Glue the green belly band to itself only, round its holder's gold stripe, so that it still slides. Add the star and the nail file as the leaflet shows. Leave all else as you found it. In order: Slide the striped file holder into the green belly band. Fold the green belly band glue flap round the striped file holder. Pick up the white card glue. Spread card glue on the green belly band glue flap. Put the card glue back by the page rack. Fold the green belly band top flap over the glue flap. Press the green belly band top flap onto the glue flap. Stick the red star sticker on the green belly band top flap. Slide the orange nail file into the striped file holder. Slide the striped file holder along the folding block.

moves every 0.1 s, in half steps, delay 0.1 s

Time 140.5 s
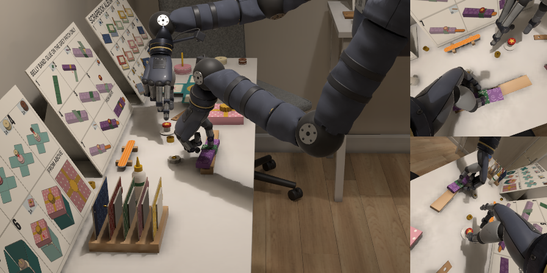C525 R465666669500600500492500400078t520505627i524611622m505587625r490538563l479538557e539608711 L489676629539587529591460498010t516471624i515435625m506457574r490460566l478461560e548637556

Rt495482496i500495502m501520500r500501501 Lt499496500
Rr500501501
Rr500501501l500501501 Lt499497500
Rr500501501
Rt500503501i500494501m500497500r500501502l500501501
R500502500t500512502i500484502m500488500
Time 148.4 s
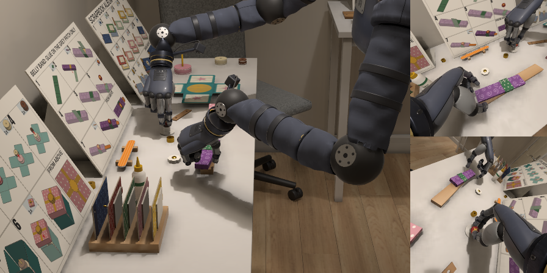C525 R465674669500600500492500400009t515536624i524559625m507560624r490543556l478542551e539610708 L488676610514590541597495478031t514485624i515421625m506457574r490460566l478461560e561637526

L500508500
hold
hold
hold
R500502500 Lt501497500i500501500
L502498499t501493500i501506500m500500498r500500499l501500499
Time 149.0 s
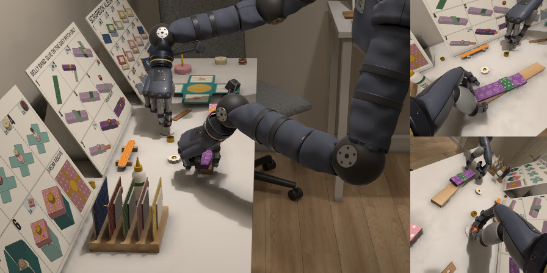C525 R465674669500600500492500400009t515536624i524559625m507560624r490543556l478542551e539610708 L488678610513590541597496478031t514485624i515421625m506457574r490460566l478461560e561637526

R500504500t502507498i499496499 L502496499t500496500i500503500m500499500r499500500l501500500
R500504500 L502498499t500497500i500503500m500499500
Lt500493499i500507499m500500499r500499498l500500498
Lt500499500i500502500m500501500r501500500l500499500
Lt500502500i500499500r500500501l500500501
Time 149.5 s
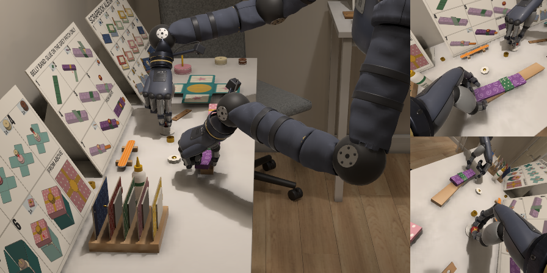C525 R465675669500600500492500400009t516535624i524559625m507559624r490543556l478542551e538610707 L489677610513590541597496478019t515477624i515429625m506456573r490460565l479461558e561637526

R500502500 Lm500500501l500500501
Rt502506498i499497499m500498500 Lt500497500i500504500
Rt501502500i500499500m500499500 Li500504500
Rt500499500i500501500m500501500 Lt500495500i500504500
Rt500498500i500502500m500503500 Lt500496500i500504500
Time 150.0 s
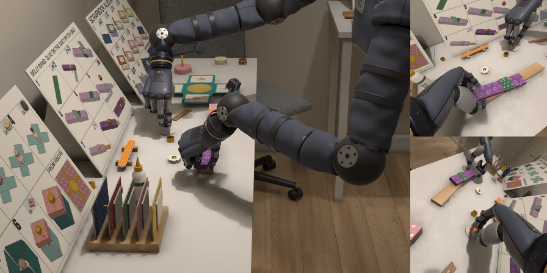C525 R465675669500600500492500400010t516535624i524559625m507559624r490543556l478542551e538610707 L489677610513590541597496478017t515476624i516430625m506457574r490460566l478461560e561637526

Rt500496500i500504500m500504500 Lt500501500
Rt500495500i500505500m500505500 Lt500498499i500503499r500500499
Rt500488500i500510500m500509500r500498503l500498503 Lt500493498i500507498m500500497r500500497l500500498
Rm500508501r500499503l500499503 Lt501491498l501500497
Rt500493500i500506500r500498506l500499504 Lm500500497r500500497
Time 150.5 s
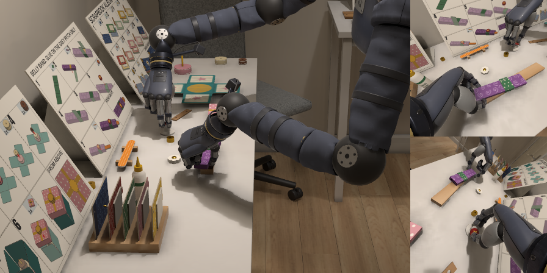C525 R465675669500600500492500400028t515526624i524568625m507568624r490542558l478541553e538610707 L489677610513590541597496478016t515475624i515432625m506457572r490460564l478461558e561637526

Rr500500504l500500503 Lm500500497r500500497l501499497
Rr500500504l500500503 Li501507499m500500497r500500497
Rr500500502 Lt500492499m500500497r500500497l500500498
Rr500500502 Lm500500497r500499497l500500498
Rm500501500l501500501
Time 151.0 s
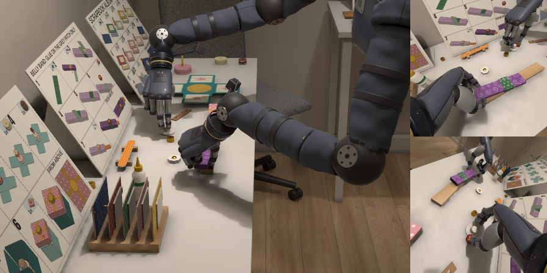C525 R465675669500600500492500400036t515521624i524572625m507571625r490541564l478541557e538610707 L489677610513590541597496478015t515474624i515431625m506457567r490460560l479460554e561637526

Rr500499502l501498502 Lm500500497r500499498l500499498
R501502502
R499504503l500499501
R499504503 Lm500499498r500499499l500499499
R500504500
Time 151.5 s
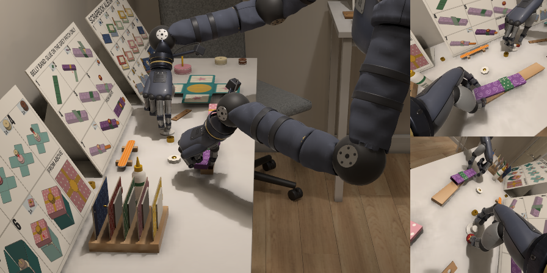C525 R465676670500600500492500400036t515521624i524572625m507572625r490540566l478539559e538610707 L489677610513590541597496478015t515474624i515431625m506456564r490459557l478459552e561637526

hold
Lm500499500r500499499
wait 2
R500496500t500498500i500503500m500502500 L502498499
R500492500 L502496499
R501486502 L500494500
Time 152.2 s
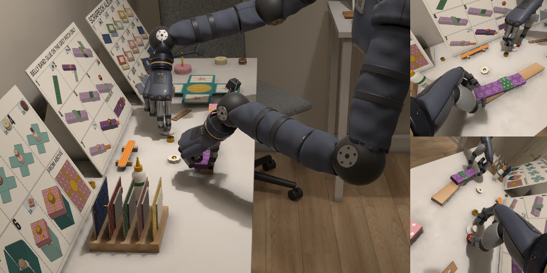C525 R465676670500600500492500400038t515520624i524573625m507573625r490540566l478539559e538610707 L489677610513590541597496478016t515474624i515431625m506455563r490457556l478458551e561637526

R503482501500502500500
R501484502500510500500 L501496497500498500500
R501488502499520498500e515498522 L502498493500496500500
R500492504500528500500e521498526 L502500488500494500500
R498494507498532501500 L504500488500494500500
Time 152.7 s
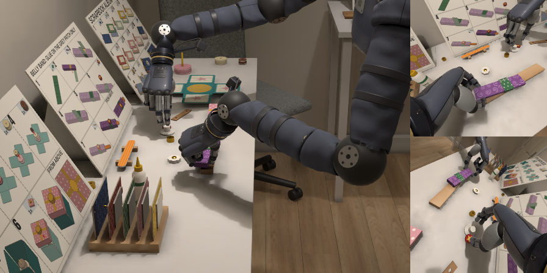C525 R465672670500600500482500402040t515520624i524575625m507574625r490540566l478539559e542610712 L489676609512590541598496480016t515474624i515431625m506455563r490457556l478458551e562637525

R497496510498534501500 L505500485500496500500
R497498510500532500500 L505500481500496500500
R498496507500532500500 L505498479500496500500
R500498504500532500500 L503498480500494500500
R501500504500532500500 L503500480
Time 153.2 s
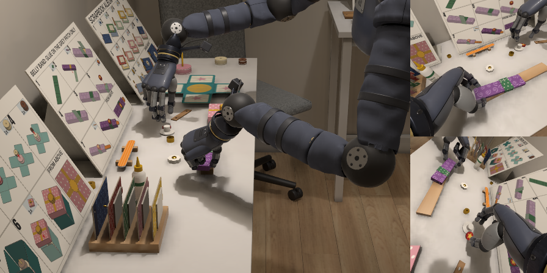C525 R465671673500600500453500412040t515520624i524575625m507574625r490540566l478539559e548611717 L490676605510590541599496485016t515474624i515431625m506455563r490457556l478458551e566636522

R501500504500532500500 L503500480500496500500
R501500504500534500500 L503500480500494500500
R503500501500534500500 L503500481500494500500
R503500501500532500500 L504500483500496500500
R501498502501532502500 L503500486500496500500
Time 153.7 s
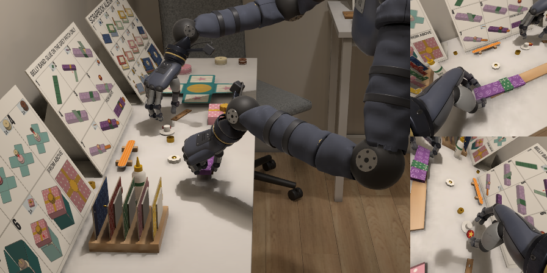C525 R465671673500600500428500430040t515520624i524575625m507574625r490540566l478539559e553612721 L491676599508590542599496489016t515474624i515431625m506455563r490457556l478458551e569636519

R501500504501532502500 L503500490500494500500
R501500504500532500500 L502500493
R501500504500534500500 L501502497500498500500
R501500502500534500500 L499504498
R502498499500532500500e508510499 L500506500
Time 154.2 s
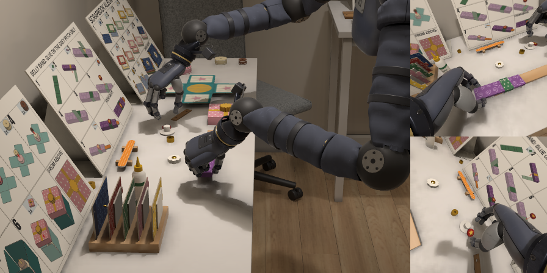C525 R465671674500600500410500456040t515520624i524575625m507574625r490540566l478539559e557614721 L491676597507590542600496493016t515474624i515431625m506455563r490457556l478458551e570636519

R503498501500532500500
R503500503500532500500 L501502502
R502500499500532500500
R500502500502528499500
R499500498500522500500
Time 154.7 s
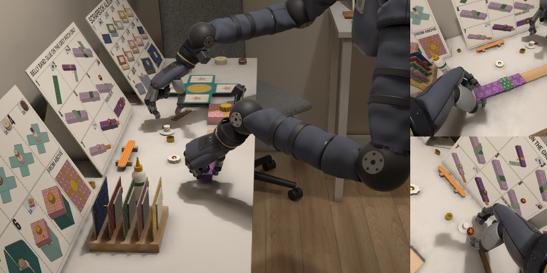C525 R466671674500600500401499484040t515520624i524575625m507574625r490540566l478539559e559618719 L491677597507590542600496493016t515474624i515431625m506455563r490457556l478458551e570636519

R500502500500514500500
R500500500500508500500 L500500500
hold
hold
hold
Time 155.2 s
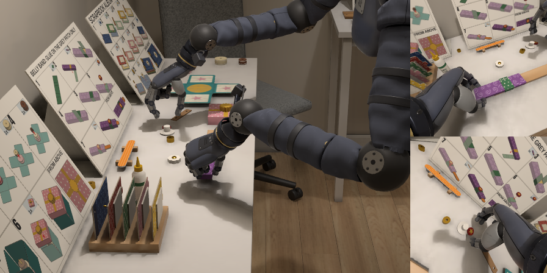C525 R466671674500600500400500494040t515520624i524575625m507574625r490540566l478539559e559620718 L491677597507590542600496493016t515474624i515431625m506455563r490457556l478458551e570636519

Rt500498501i500501501
Rt500492502i499509502m499490495
Rt500482501i496520501m498478480
Rt500475499i495525499m499472461
Rt500477497i494520496m501481458
Ri495511497m501494473
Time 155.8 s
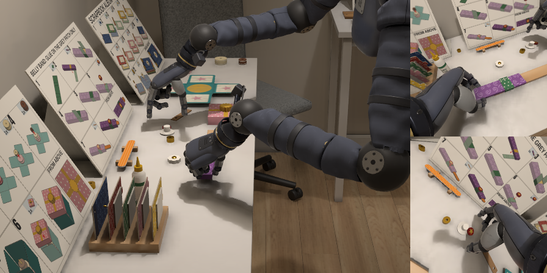C525 R466671674500600500400500494064t515494625i518601625m505544586r490540566l478539559e559620718 L491677597507590542600496493016t515474624i515431625m506455563r490457556l478458551e570636519

Rm501499489
Rm500500496 Lt499493498
hold
Rt500514502i500492502m500500499
R500502500t500517500i500488502
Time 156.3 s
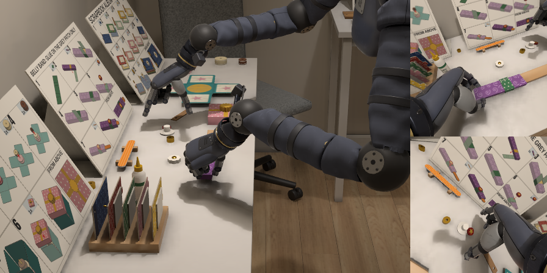C525 R466671674500600500400500494068t515491624i515604624m506544574r490540566l478539559e559620718 L491677597507590542600496493016t514474624i515431625m506455563r490457556l478458551e570636519

R500504500500502500500t500515497i500488501
R500506500t500510491i500488494
R499508503500504500500t501511484i500489489
R497510503500506500500t501510486i501488483
R499512503t501510491i501490488 Lt501493499
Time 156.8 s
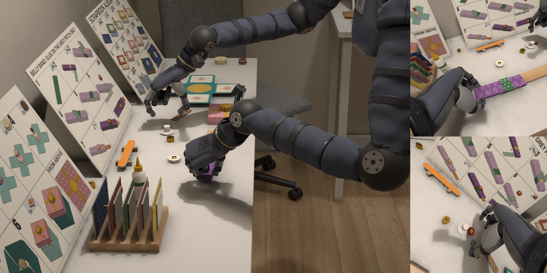C525 R465673675500600500400500497033t516515609i516581614m506544574r490540566l478539559e559621717 L491677597507590542600496493016t514474624i515431625m506455563r490457556l478458551e570636519

R499512503500504500500t500503497i501492494
R499512503500506500500t500504499i500497498
R499512503500506500500t500501500i500499499
R499512503502504499500t500503500i500497499m500500498r500500498l501500498
R499510503500504500500t500499500i500499500m500499500r499500500l501500500
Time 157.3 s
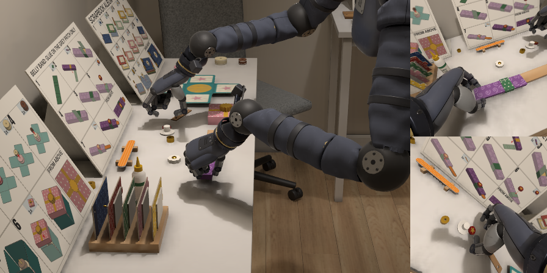C525 R465676675500600500400500501023t517521606i517573607m506544574r490540565l479539559e559622715 L491677597507590542600496493016t514474624i515431625m506455563r490457556l478458551e570636519

R499506503t500501500i501497500m500500499r500500499l500500499
R499504503500502500500t500499500i500499500m500500501r500500501l500500501
Rt500502499i500497499m500500499r500500499l500500499
Rt500501500i499502501m500500501r500500501l500500501 Lt502493498
hold
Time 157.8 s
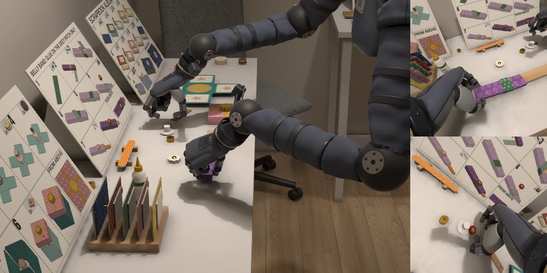C525 R465677676500600500400500503020t516522606i517570607m506543573r490540565l479539558e559622715 L491677597507590542600496493016t514474624i515431625m506455563r490457556l478458551e570636519

Rt500499501
Rt500499500
hold
hold
R500502500
R500504500
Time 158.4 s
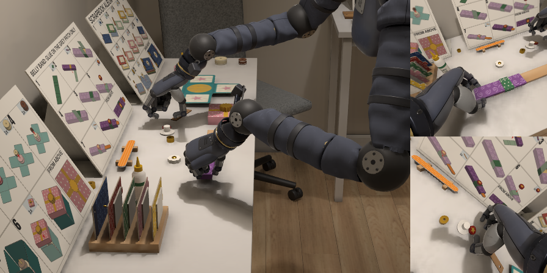C525 R465677676500600500400500503022t516521606i516573608m506543574r490540566l478539559e559622715 L491677597507590542600496493016t515474624i515431625m506455563r490457556l478458551e570636519

R501508497
R501512497
R501514497
R499514498
R499516498
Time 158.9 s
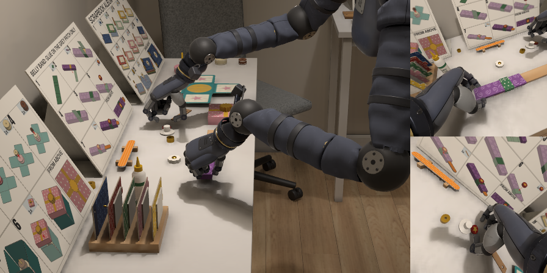C525 R465680675500600500400500503022t516521606i516573608m506543574r490540566l478539559e559623713 L491677597507590542600496493016t515474624i515431625m506455563r490457556l478458551e570636519

R500516500
R501516502
R500514500
R502512499
R500508500
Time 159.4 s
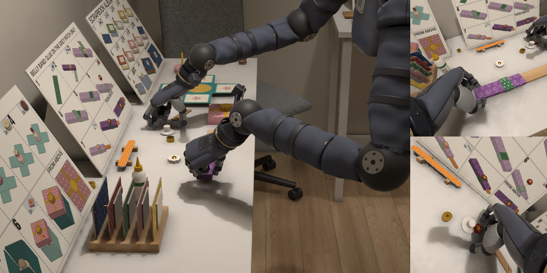C525 R465685675500600500400500503022t516521606i516573608m506543574r490540566l478539559e560625712 L491677597507590542600496493016t515474624i515431625m506455563r490457556l478458551e570636519

R500504500
hold
hold
R499502503t501505500i501495500
hold
Ri501495500
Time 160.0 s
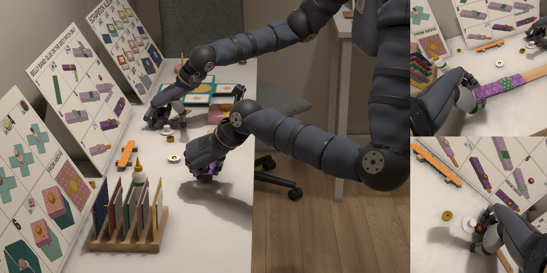C525 R464685675500600500400500503017t517525606i517569608m506543574r490540566l478539559e560625712 L491677597507590542600496493016t515474624i515431625m506455563r490457556l478458551e570636519

Rt500502500i500495500
R500500500i500495500
Rt500502500i500495500
Rt500503500i500495500
Rt500500499i500499500
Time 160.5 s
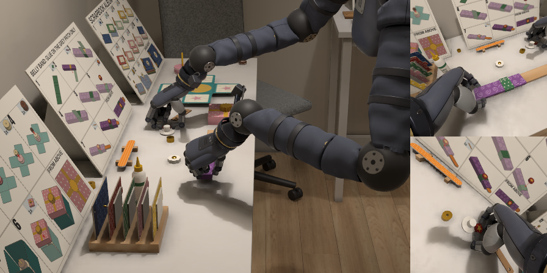C525 R464685676500600500400500503011t517527607i518563608m506543574r490540566l478539559e560625712 L491677597507590542600496493016t515474624i515431625m506455563r490457556l478458551e570636519

Rt500502499i500498499m500500498r500500499l501500499
Rt500503498i500497498m500500497r500500497l501500497
Rt501504499i501496498m500500497
Ri501495498m500500497r500500497l501500497 Lt500494499
Rt500503499m500500497r500500497l500500498
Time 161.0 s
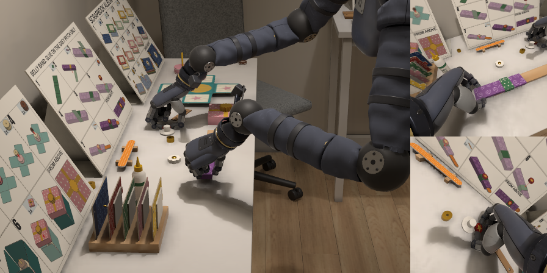C525 R464685676500600500400500503010t518529606i518563608m506543570r490540563l479539556e560625712 L491677597507590542600496493016t515474624i515431625m506455563r490457556l478458551e570636519

Rm500500497r500500497l500500498
Rm500500497r500500497l500501498
hold
Rm500500497r500501498l500501498
Lt500492499i501508498
hold
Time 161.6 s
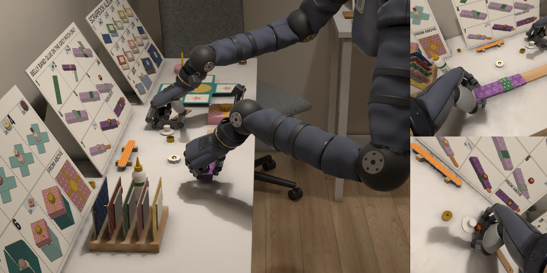C525 R464685676500600500400500503009t518529606i518563608m506544565r490540559l479540553e560625712 L491677597507590542600496493016t515475624i515432625m506455563r490457556l478458551e570636519

R500496500m500501499r499501499l500501499
R500492500
R498488501
R501486502
R501486502
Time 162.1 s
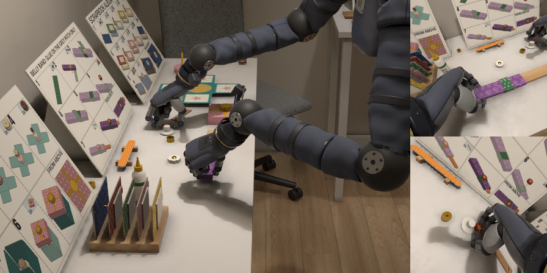C525 R464683676500600500400500503010t518529606i518563608m506544564r490541557l478541552e560624713 L491677597507590542600496493016t514475624i515432625m506455563r490457556l478458551e570636519

R501484502
R499482503
R500482500
R499486498
R500488500
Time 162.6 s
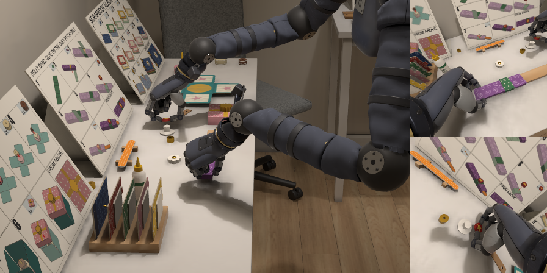C525 R464679676500600500400500503010t518529606i518563608m506544564r490541557l478541552e559623714 L491677597507590542600496493016t514475624i515432625m506455563r490457556l478458551e570636519

R500492500
hold
hold
R502494499
R503488497
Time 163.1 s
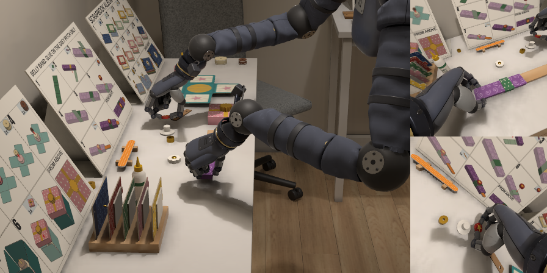C525 R464677676500600500400500503010t518529606i518563608m506544564r490541557l478541552e559623714 L491677597507590542600496493016t514475624i515432625m506455563r490457556l478458551e570636519

R506482493503496501500e497490510
R511482489504490500500
R514484482507480502500
R518488469510472503500
R520488464510470505500
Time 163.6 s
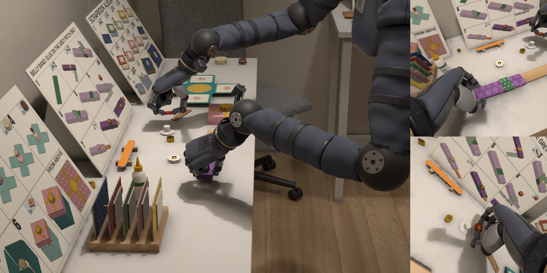C525 R467673672498600505401499489010t518529606i518563608m506544564r490541557l478541552e559620717 L491677597507590542600496493016t514475624i515432625m506455563r490457556l478458551e570636519

R523490459510470505500
R523492454510470503500
R522494453510470503500
R521494451512470502500
R523496450512470504500
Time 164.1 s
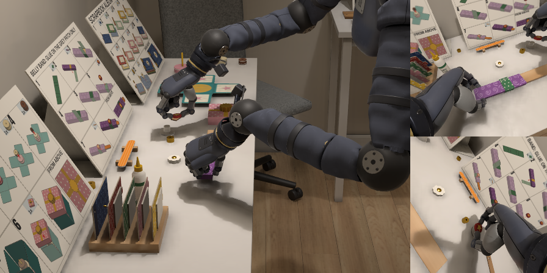C525 R473671660492599514408498461010t518529606i518563608m506544564r490541557l478541552e559620717 L491677597507590542600496493016t514475624i515432625m506455563r490457556l478458551e570636519

R523498450510470505500
R523500450510470503500
R523498450507468502500 Lt501491498
R523498450503468501500
R523498448500468500500
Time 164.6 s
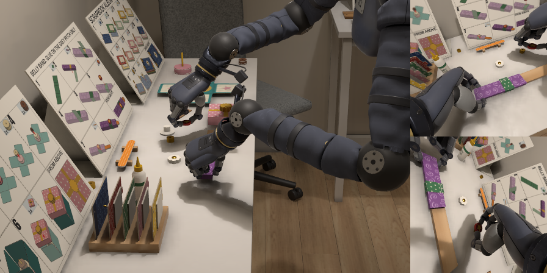C525 R479670647484597518423499436010t518529606i518563608m506544564r490541557l478541552e556620715 L491677597507590542600496493016t514475624i515432625m506455563r490457556l478458551e570636519

R524500447500468500500
R524502447500468500500
R522506446500468500500
R521508444500468500500
R523508444499468498500t499501499r500501500
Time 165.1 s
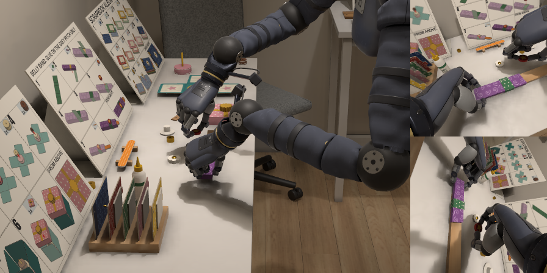C525 R485672632479597513446500416010t518529606i518563608m506544564r490541557l478541552e552620712 L491677597507590542600496493016t514474624i515432625m506455563r490457556l478458551e570636519

R523508444497468499500e474492484
R524510446498468501500
R520512458500476500500
R515512468499486498500
R509512479500494500500
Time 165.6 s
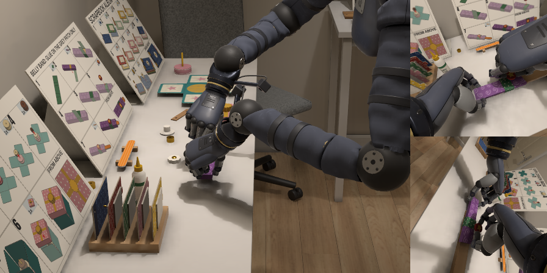C525 R491674619477597508467500406010t517529606i518563608m506545564r490542557l478541552e547619707 L491677597507590542600496493016t514474624i515432625m506455563r490457556l478458551e570636519

R505510490500498500500
R503506497
R502502499
hold
hold
hold
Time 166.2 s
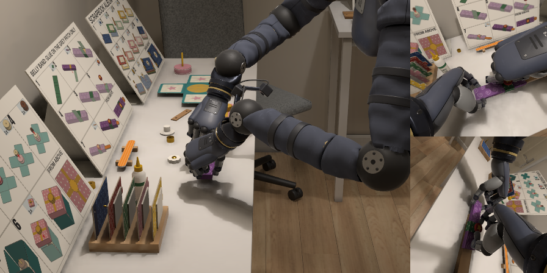C525 R491676617477597507468500405010t517529606i518563608m506545564r490542557l478541552e547620706 L491677597507590542600496493016t514474624i515432625m506455563r490457556l478458551e570636519

hold
R501502502
R501504502
R501506502
R501508502
R500508500
R500508500
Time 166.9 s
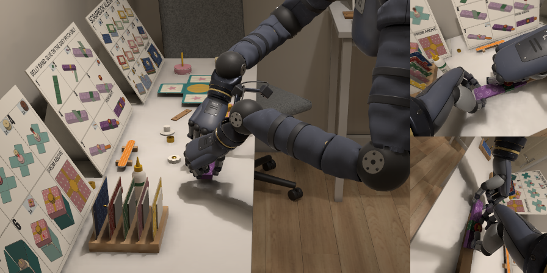C525 R492678618477597507468500405010t517529606i518563608m506545564r490542557l478541552e547620706 L491677597507590542600496493016t514474624i515432625m506455563r490457556l478458551e570636519

R500506500
R501506502
R501506502
R501506502
hold
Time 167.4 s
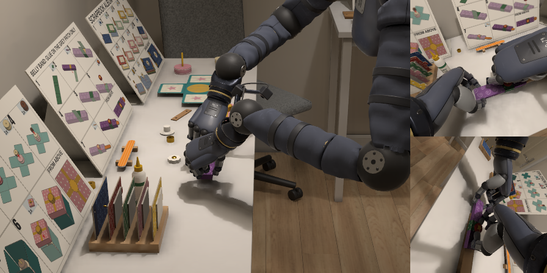C525 R491678617477597507468499405010t517529607i518563607m506544564r490542557l478541552e548621706 L491677597507590542600496493016t514474624i515432625m506455563r490457556l478458551e570636519

hold
R501504502i500498499
R501502502t500501500i500499500
R501500502t500498500i500501500
Rt500497500i500502500
R500500500t500495501i500504500
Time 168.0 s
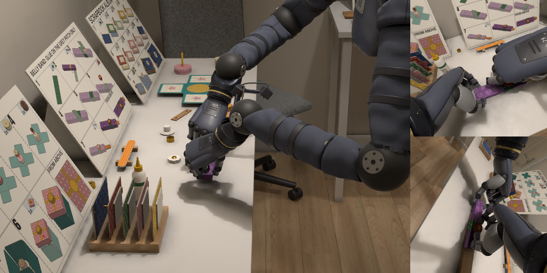C525 R492678618477597507468500405013t517527607i518564607m506544564r490542557l478541552e548621706 L491677597507590542600496493016t514474624i515432625m506455563r490457556l478458551e570636519

Rt499493501i499508500m500499503r500500502l500500502
Rt499495500i499509501m500499506r500500503l501498503
Ri499507501m500499507r500500504l501498503
Rt500500499i500502501m500500506r500498506l500499502
Ri500499500m500500504l500500502
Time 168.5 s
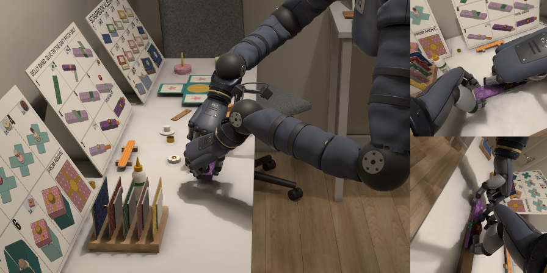C525 R491678618477597507468500405023t517521607i517574608m506543571r490541562l479539555e548621706 L491677597507590542600496493016t514474624i515432625m506455563r490457556l478458551e570636519

Rl500500502
hold
Rm500500501r500500501l500500502
R497500499
R496500495l501500502
R493500494
R493500494
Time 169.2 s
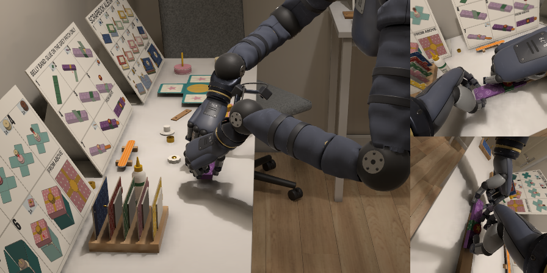C525 R491678617477597507468500405022t517521607i517573607m506543574r490540566l479539559e547621705 L491677597507590542600496493016t514474624i515432625m506455563r490457556l478458551e570636519

R496500495
R498500494
R498500494
hold
hold
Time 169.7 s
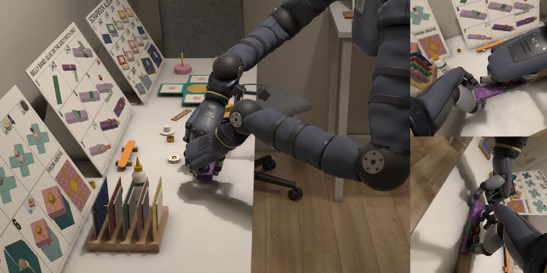C525 R490678616477597507468500405022t517521607i517573607m506543574r490540566l479539559e546621703 L491677597507590542600496493016t514474624i515432625m506455563r490457556l478458551e570636519

R500498500
R501496502
R500494504
R501492504498500494500
R503492503496500489500
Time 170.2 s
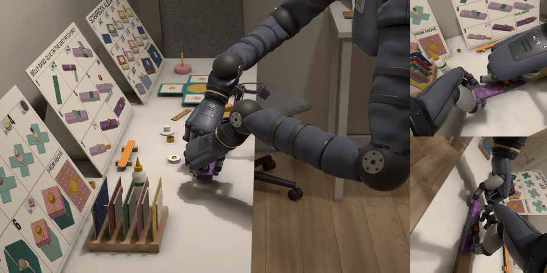C525 R490677616479597507468500405022t517521607i517573607m506543574r490540566l479539559e546620704 L491677597507590542600496493016t514474624i515432625m506455563r490457556l478458551e570636519

R504492505497502486500
R504492505496502484500
R506492504494502485500
R506494504495502487500
R503496503496500491500
